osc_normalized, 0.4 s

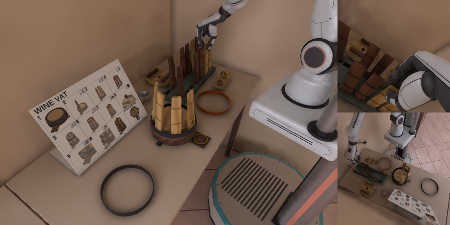R 624 -87 953, -5 -1 -100, 98 20 -5, 5, tips 22 51 176, 34 78 178, 9 78 178, -14 57 91, -30 56 82. Camera -69 865 1533, 53 -51 -68, -69 -72 0

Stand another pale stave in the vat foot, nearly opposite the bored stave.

[0.012, 0.005, 0.086, 0.000, 0.000, 0.000, 1.00, 0.004, 0.027, -0.017, -0.004, -0.017, -0.008, 0.000, -0.015, -0.009, 0.001, 0.002, -0.031, 0.001, 0.009, -0.024]
